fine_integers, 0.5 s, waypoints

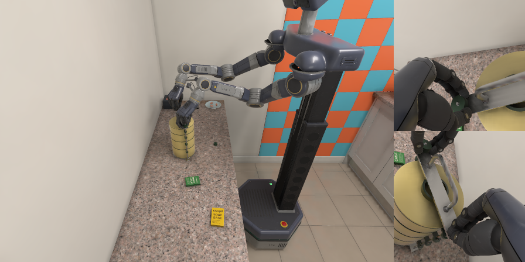R 637 -64 256, -1 1 -100, 47 88 0, 0, tips 15 46 123, 23 48 125, 6 48 124, -10 40 63, -21 39 57. L 586 97 256, 0 -1 -100, -82 -57 0, 16, tips 16 -32 124, 24 -60 125, 7 -66 125, -10 -40 59, -21 -40 53. Base. Camera 474 1012 872, 4 -81 -58, -100 -3 -3
63701,-6431,25640,-7608,-30399,-61,0,1464,4561,12307,2301,4823,12470,575,4841,12421,-993,4043,6285,-2144,3927,5695,58588,9654,25570,27756,-14593,82,1573,1555,-3198,12362,2370,-5958,12485,652,-6584,12536,-986,-4024,5904,-2127,-4017,5323,0,0,0

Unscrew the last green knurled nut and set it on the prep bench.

63636,-6393,25690,-7612,-30410,-53,0,1569,4724,12252,2294,4702,12411,593,4729,12391,-991,4092,5859,-2055,4032,5373,58410,9743,25613,30317,-7968,-69,127,1562,-3893,12186,2267,-5538,12399,618,-6032,12378,-987,-4156,5685,-2115,-4098,5221,2,7,0
